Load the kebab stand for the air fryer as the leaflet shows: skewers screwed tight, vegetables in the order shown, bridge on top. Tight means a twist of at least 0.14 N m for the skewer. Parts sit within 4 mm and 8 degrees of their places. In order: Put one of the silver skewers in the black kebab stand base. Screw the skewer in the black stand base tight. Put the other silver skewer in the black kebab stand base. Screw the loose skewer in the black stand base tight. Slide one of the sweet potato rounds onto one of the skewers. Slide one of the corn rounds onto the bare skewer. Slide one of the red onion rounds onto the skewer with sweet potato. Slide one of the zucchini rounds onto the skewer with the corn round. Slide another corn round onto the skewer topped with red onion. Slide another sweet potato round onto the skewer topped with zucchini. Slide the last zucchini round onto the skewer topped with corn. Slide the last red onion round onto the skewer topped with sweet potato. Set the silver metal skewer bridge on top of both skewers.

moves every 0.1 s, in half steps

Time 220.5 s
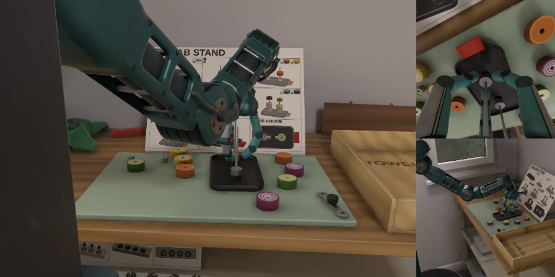C517 R516572458500600500556500417030t500477652i520512652m480512652e495534387

Re500504503
hold
Re501506504
hold
hold
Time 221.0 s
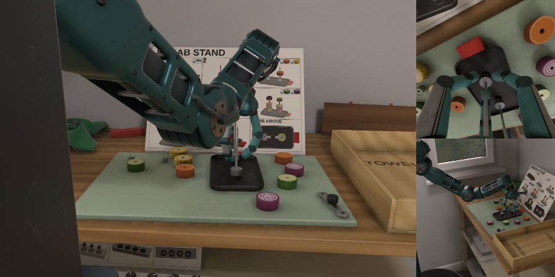C517 R516572458500600500556500417030t500477652i520512652m480512652e495535388

R500500500
Re501504501
hold
hold
hold
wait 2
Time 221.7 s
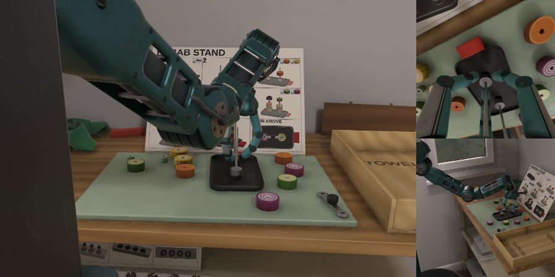C517 R516573458500600500556500417030t500477652i520512652m480512652e495535388

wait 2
Rt500501500i498499500m502499500
Rt500505498i493496497m507496497
Rt500501499i498499499m502499499
Rt500499501i502501501m498501501
R499500499500490500500t500497502m497502502
R499502499500468500500
